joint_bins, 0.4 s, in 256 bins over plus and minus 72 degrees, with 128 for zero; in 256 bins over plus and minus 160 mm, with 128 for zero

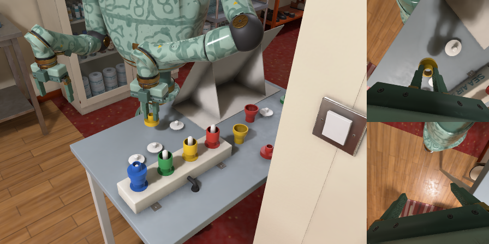R joints 2 -2 3 118 68 -160 67, 332 -250 83, 0 0 -100, 0 100 0, 110. L joints 69 32 -107 115 83 -87 114, 315 112 73, 0 0 -100, 3 100 0, 23. Torso joints 439. Base. Camera 1072 511 675, -75 -28 -60, -35 94 -1

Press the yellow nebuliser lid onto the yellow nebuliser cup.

128 128 128 128 128 128 128 255 139 144 132 133 141 127 112 27 128 128 128 128
